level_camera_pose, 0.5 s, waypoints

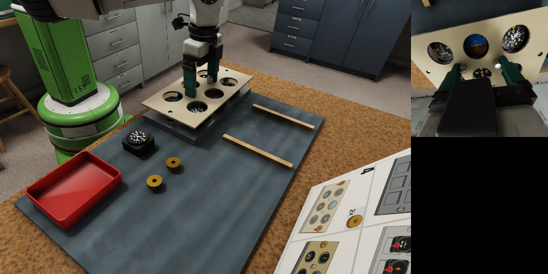R 3 343 601, 0 100 0, -55 0 -83, 91. Camera 421, 2 66 75, 100 -4 0
R501586400500600500445500417091

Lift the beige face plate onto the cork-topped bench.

R501584400500600500445500417082
